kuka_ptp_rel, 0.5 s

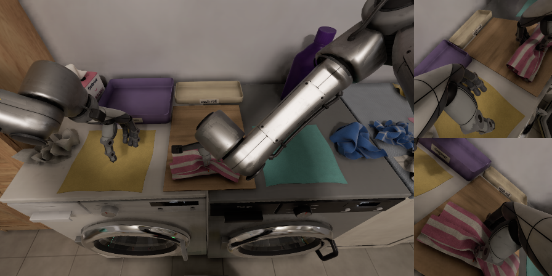R joints 100 35 -115 134 40 -71 132, 489 4 47, -7 0 -100, 99 8 -7, 19, tips 16 35 133, 25 70 135, 7 71 135, -11 76 131. L joints 118 77 -139 142 57 -34 78, 473 231 112, -29 0 -96, -90 34 28, 59, tips 12 -13 135, 25 -88 136, 6 -89 135, -11 -89 131. Torso joints 706. Base. Head 0 49. Camera 134 1 551, 66 0 -75, 0 -100 0

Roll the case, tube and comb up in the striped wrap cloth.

R: PTP_REL {A1 1.57, A2 1.48, A3 2.29, A4 -4.41, A5 10.09, A6 6.38, A7 -6.76}
R: GRIP(0.1)
R: SET_thumb({thumb_x 0.3, thumb_y 6.8, thumb_z -1.3})
R: SET_index({index_x -0.7, index_y -4.7, index_z -0.4})
R: SET_middle({middle_x -0.2, middle_y -2.4, middle_z 0.4})
